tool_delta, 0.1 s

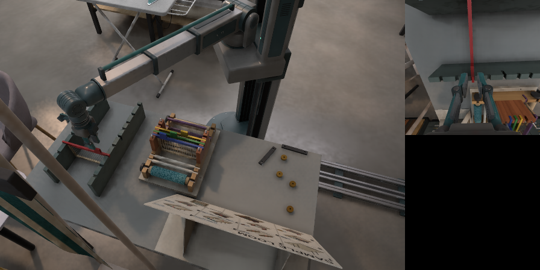R -434 931 644, 0 100 0, 31 0 95, 20. Base. Camera 1109, -1 81 59, 100 1 0

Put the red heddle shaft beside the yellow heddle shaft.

R501500503500500500500 B500500500
